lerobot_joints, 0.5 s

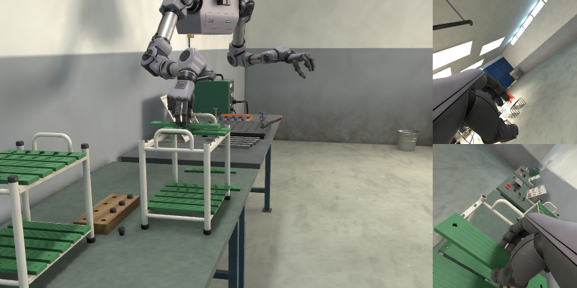R joints 8 38 80 3 -72 62, 464 -629 313, -2 -3 -100, 45 -89 2, 36, tips 15 17 124, 22 68 125, 5 69 125, -12 43 55, -28 40 51. L joints -36 28 136 7 -21 12, 393 284 432, 62 -12 -78, -74 24 -63, 43, tips 15 -18 124, 23 -76 126, 5 -75 126, -11 -40 66, -27 -38 60. Torso joints 758. Base. Camera 1490 -1662 556, -64 74 -21, 76 65 0
{"right_j1.pos": 8.2, "right_j2.pos": 37.7, "right_j3.pos": 79.9, "right_j4.pos": 3.4, "right_j5.pos": -71.9, "right_j6.pos": 62.1, "right_grip.pos": 38, "right_thumb_x.pos": 15.0, "right_thumb_y.pos": 17.3, "right_thumb_z.pos": 124.3, "right_index_x.pos": 22.4, "right_index_y.pos": 68.5, "right_index_z.pos": 125.2, "right_middle_x.pos": 5.0, "right_middle_y.pos": 68.7, "right_middle_z.pos": 124.9, "right_ring_x.pos": -11.8, "right_ring_y.pos": 42.6, "right_ring_z.pos": 55.5, "right_little_x.pos": -27.7, "right_little_y.pos": 39.9, "right_little_z.pos": 50.5, "left_j1.pos": -36.3, "left_j2.pos": 27.6, "left_j3.pos": 136.4, "left_j4.pos": 6.6, "left_j5.pos": -21.0, "left_j6.pos": 12.2, "left_grip.pos": 45, "left_thumb_x.pos": 14.8, "left_thumb_y.pos": -17.8, "left_thumb_z.pos": 124.2, "left_index_x.pos": 23.1, "left_index_y.pos": -75.9, "left_index_z.pos": 125.6, "left_middle_x.pos": 5.0, "left_middle_y.pos": -75.4, "left_middle_z.pos": 125.6, "left_ring_x.pos": -11.3, "left_ring_y.pos": -39.7, "left_ring_z.pos": 65.8, "left_little_x.pos": -27.0, "left_little_y.pos": -37.6, "left_little_z.pos": 59.5, "t1.pos": 757.5, "forward.pos": 0.0, "left.pos": 0.0, "turn_left.pos": 0.0}

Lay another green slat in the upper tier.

{"right_j1.pos": 8.1, "right_j2.pos": 37.9, "right_j3.pos": 80.0, "right_j4.pos": 3.6, "right_j5.pos": -71.8, "right_j6.pos": 62.3, "right_grip.pos": 23, "right_thumb_x.pos": 17.8, "right_thumb_y.pos": 43.2, "right_thumb_z.pos": 118.3, "right_index_x.pos": 21.4, "right_index_y.pos": 55.5, "right_index_z.pos": 121.4, "right_middle_x.pos": 5.0, "right_middle_y.pos": 57.8, "right_middle_z.pos": 120.9, "right_ring_x.pos": -11.6, "right_ring_y.pos": 42.2, "right_ring_z.pos": 55.9, "right_little_x.pos": -27.4, "right_little_y.pos": 39.7, "right_little_z.pos": 50.8, "left_j1.pos": -36.2, "left_j2.pos": 27.4, "left_j3.pos": 136.5, "left_j4.pos": 6.7, "left_j5.pos": -21.2, "left_j6.pos": 11.9, "left_grip.pos": 44, "left_thumb_x.pos": 14.8, "left_thumb_y.pos": -17.6, "left_thumb_z.pos": 124.2, "left_index_x.pos": 23.4, "left_index_y.pos": -75.9, "left_index_z.pos": 125.6, "left_middle_x.pos": 5.0, "left_middle_y.pos": -75.5, "left_middle_z.pos": 125.6, "left_ring_x.pos": -11.6, "left_ring_y.pos": -40.4, "left_ring_z.pos": 65.2, "left_little_x.pos": -27.2, "left_little_y.pos": -37.6, "left_little_z.pos": 59.0, "t1.pos": 757.6, "forward.pos": -4.8, "left.pos": -9.6, "turn_left.pos": 1.8}
